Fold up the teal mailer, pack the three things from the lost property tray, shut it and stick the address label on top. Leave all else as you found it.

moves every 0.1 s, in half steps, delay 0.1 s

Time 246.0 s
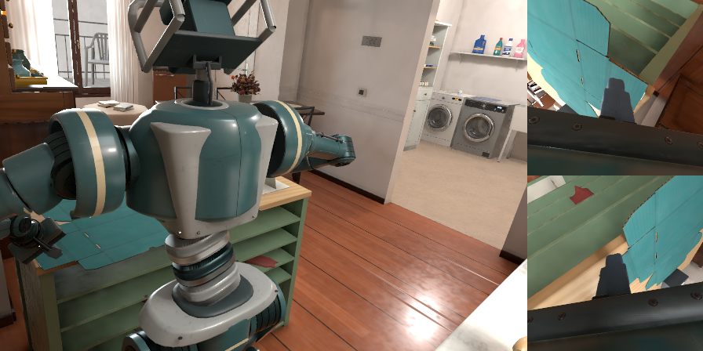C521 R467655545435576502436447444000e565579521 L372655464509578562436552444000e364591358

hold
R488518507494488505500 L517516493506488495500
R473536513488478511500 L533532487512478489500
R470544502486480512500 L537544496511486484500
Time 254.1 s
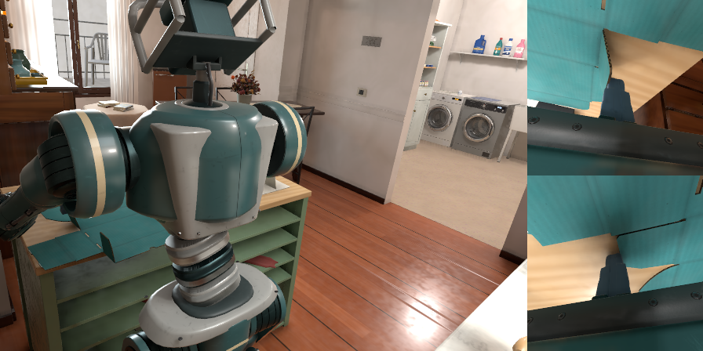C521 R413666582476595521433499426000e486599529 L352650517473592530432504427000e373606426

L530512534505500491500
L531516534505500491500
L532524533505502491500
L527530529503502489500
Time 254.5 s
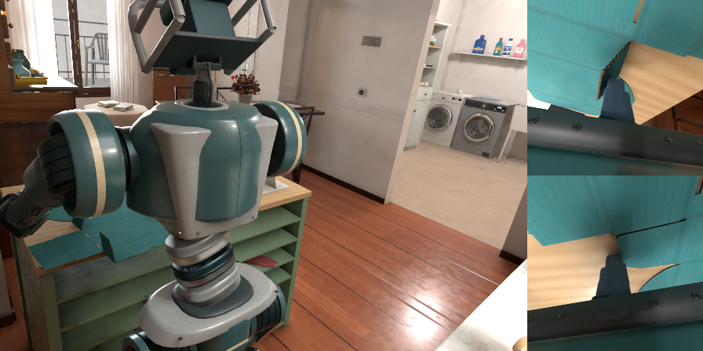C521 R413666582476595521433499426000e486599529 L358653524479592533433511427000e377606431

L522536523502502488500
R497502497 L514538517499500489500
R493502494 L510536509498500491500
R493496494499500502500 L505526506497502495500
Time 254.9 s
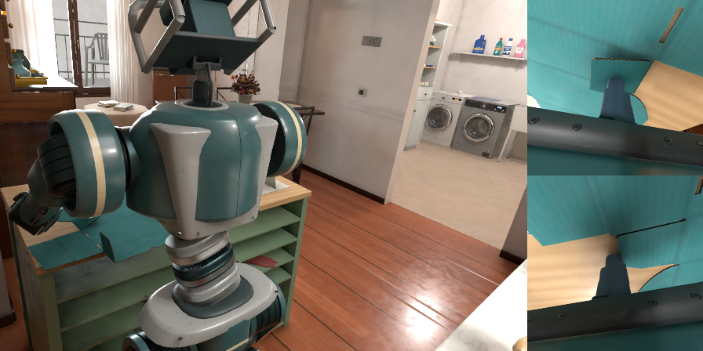C521 R413666582476595521433499426000e486599529 L363660529487593534433517428000e381607436

R493488494501500502500e513496506 L501514502
R493476494503500505500
R492470493505500506500
R492474493503500505500
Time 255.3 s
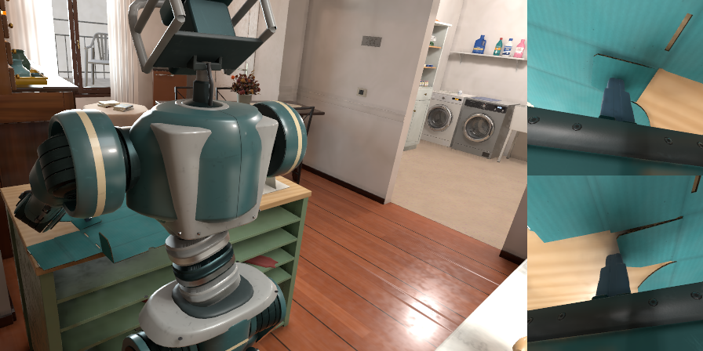C521 R413663582475594522432499426000e488599530 L363663530489594533433518428000e383606438

hold
hold
hold
R490484491501498504500
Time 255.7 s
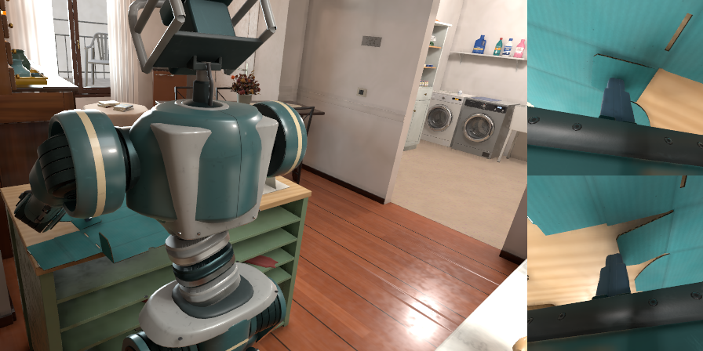C521 R413660581473593524432499426000e491599531 L363663530489594534433518428000e383606438

R486468485504498507500
R480462477506500508500
R478468475504500507500
R474474474503500505500
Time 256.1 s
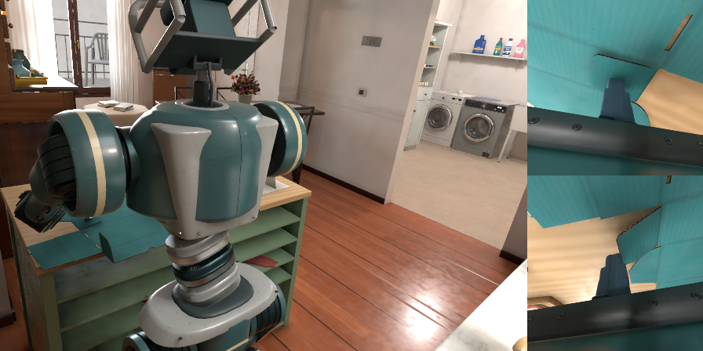C521 R411655579470592527432499426000e493599532 L363663530489594533433518428000e383606438

R474484474501498504500
R471496471496498505500
R470510468493500504500
R471512471490500505500
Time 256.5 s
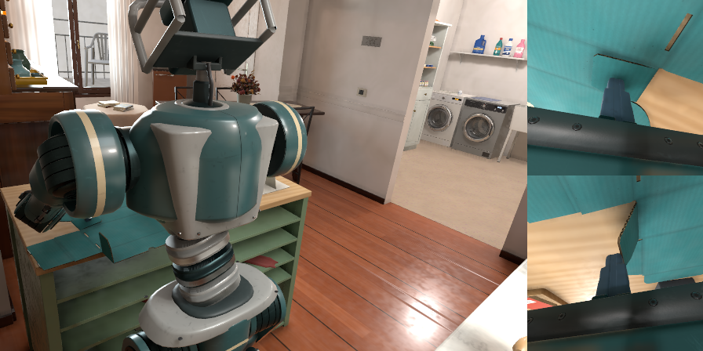C521 R406650574467590527433498426000e493600531 L363663530489594534433518428000e383606438

R473514473492500506500
R471514471492500506500
R466512467491500503500
R465518469489500503500
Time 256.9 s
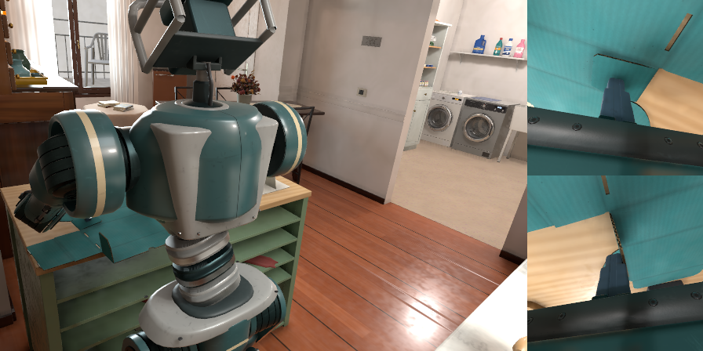C521 R400653567463590522433491426000e489601529 L363663530489594534433518428000e383606438

R467528471489498503500
R474536476489498503500
R479540479489498501500
R488538486490500497500
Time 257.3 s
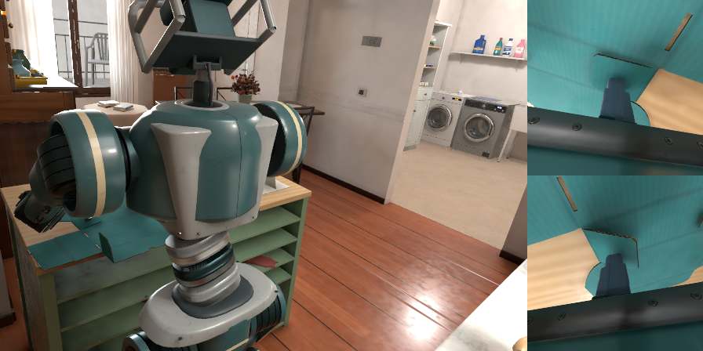C521 R393658561461591514434484427000e483602525 L363663530489594534433518428000e383606438

R492530493495500496500 L502506501
R496502499501500496500 L501490498501498504500
R501472502509500498500 L497472495499498510514
R507448511516502501500e529492521 L488448486499498516500
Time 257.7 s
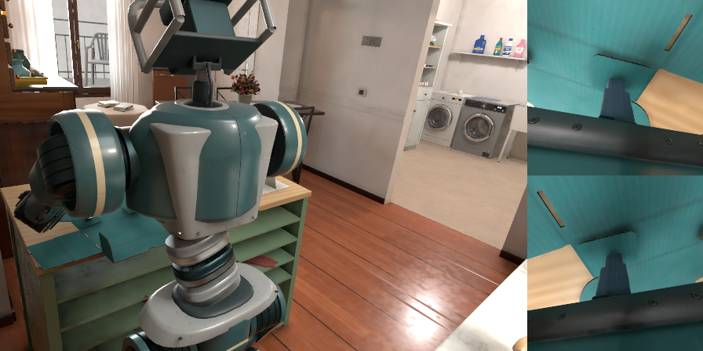C521 R391663559463592511434482427000e479602523 L363662529488593534433517428000e382606437

R514436517520502502500 L476434474501498519528
R517428528524502505500 L464430466500498521500e460488467
R522432523524496505514 L460436467498504520525e459482469
R537450467520476496508 L472450481495530517500
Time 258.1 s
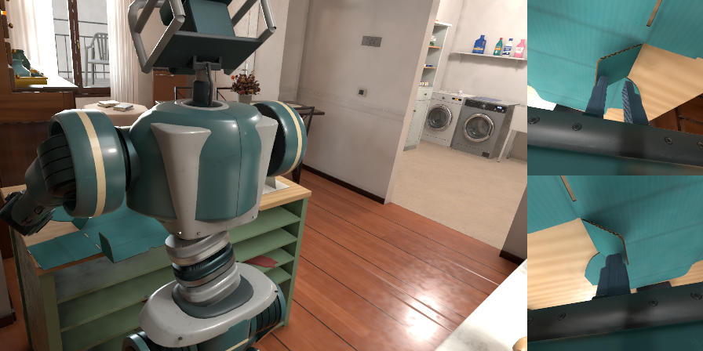C521 R394650562462589524433491426000e486601528 L359650525475591533432508427026e377605432

R550472402517452484513 L492466493488558511522
R555486366515440477500 L502478499484572510500
R554488362513438477508 L506486500485574508521
R550492360514438475500e525494507 L507496498485574508500
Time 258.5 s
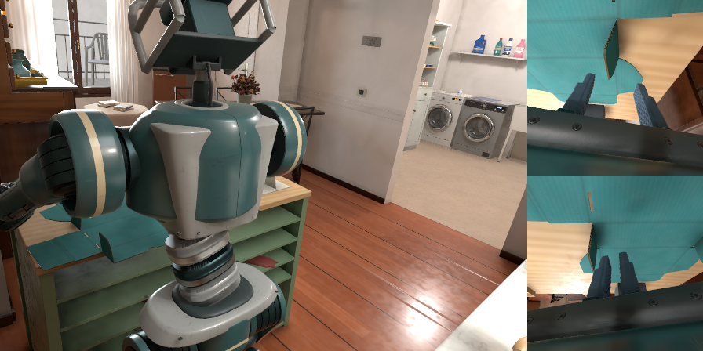C521 R403642547461589526456507410013e498602531 L355641523478591535411496454057e370601428

R544496359514436475507e505492506 L507498498486574511521
R535500356514436475500 L507502496486574511500
R527504356512438474506 L507504496485574508521
R518510355512438474500 L506504495485574508500
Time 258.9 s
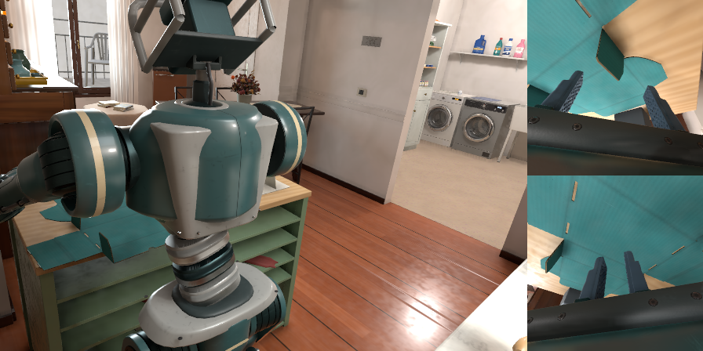C521 R413641518467592519501521402026e500601532 L357641523490593534401488506087e367596428

R512514355511438476506 L506504495484572510514
R506512354513440477500 L506504495487562509500
R503510359513442477504 L503502497492548506500
R502508375510450480500 L501502496495528503500
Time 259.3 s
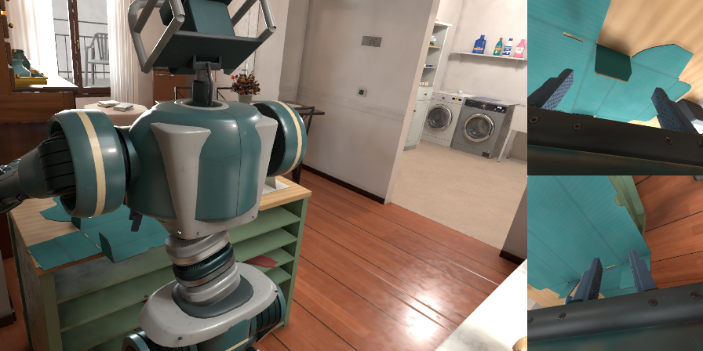C521 R416643489475596516546526415038e486603526 L358641522500596526418485555110e366592431

R502506402508460486500
R501504446505478491500
R499502481501492496500
hold
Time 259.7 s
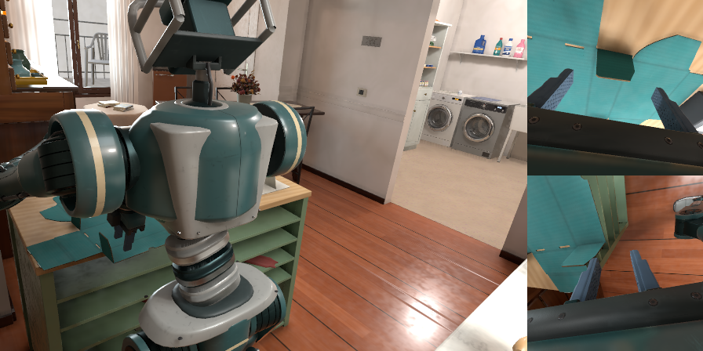C521 R416644468481597516571525434042e472604517 L359642522502597524425486565110e367591432

hold
R494524500 L502534501
R488548498 L501568502
R489562501 L504586501
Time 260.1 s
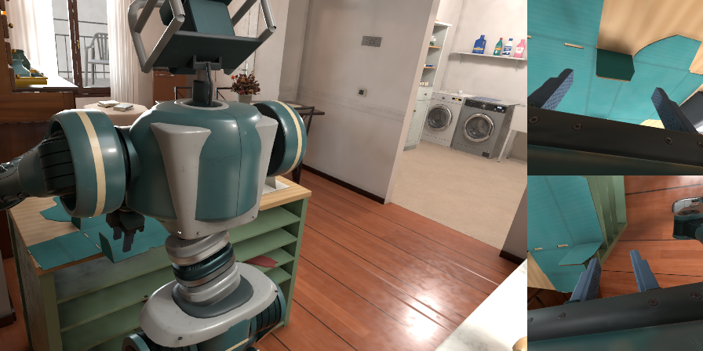C521 R416646468482597516572524434042e472604516 L359644522502597524425486565110e367592433

R492560506 L504580499
R493550508 L503564497
R491536508e504502499 L501544498
R489518509 L498526499
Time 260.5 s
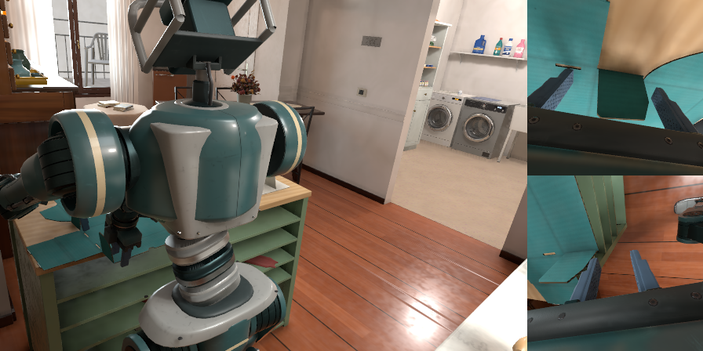C521 R414658469482597516572524434042e474608515 L360660522502597524425486565110e372598434

R488504511 L498516499
R488494513503500505500
R487486515506502508500
R485480514509500511500
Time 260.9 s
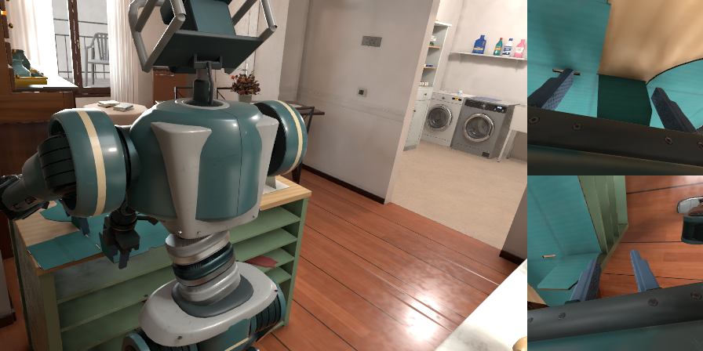C521 R411660471481597517571525435042e474607515 L360662522503597524425487565109e373598435

R480476519513500512500
R477476522513500512500
R474478524514500515500
R471482527514500515500
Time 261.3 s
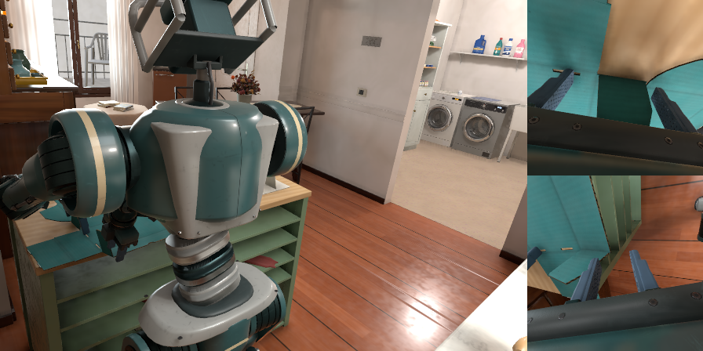C521 R409656474473593524569536437041e473605516 L359662522503597523425487565109e373598435

R468484530514502517496
R467486534514502517500
R466490536514500515494
R464490535514500515500
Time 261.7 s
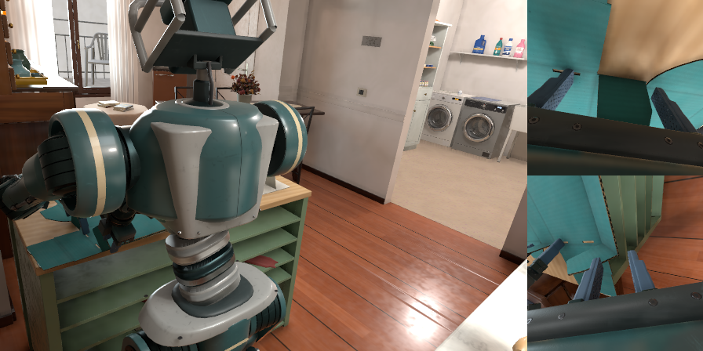C521 R403652479463587532564549441036e471603517 L359662522503597524425487565109e373598435

R465492533514500515500
R465496533513502512500
R467500532513502512500
R471506527511500512500
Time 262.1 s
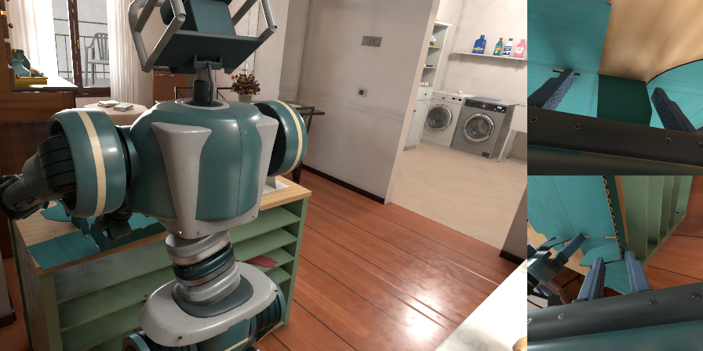C521 R396650485455580541559561446029e470601518 L359662522503597524425487565109e373598435

R477510522509500511500
R479514521508500509500
R485518516507500506500e496498499
R491516510503500503496
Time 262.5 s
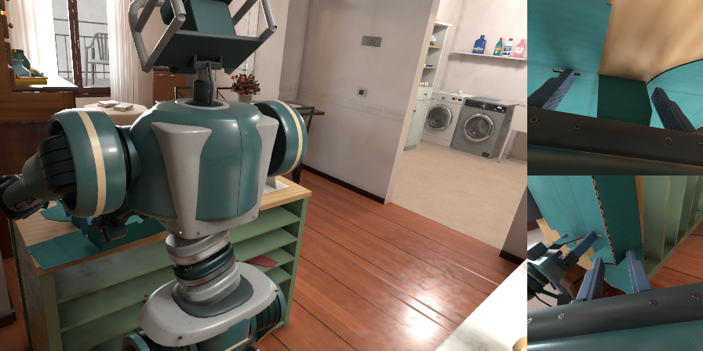C521 R392651489449573546553569451032e470601517 L359662522503597524425487565109e373598435

hold
R499512502499500498500
hold
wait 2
L496502499491502510500
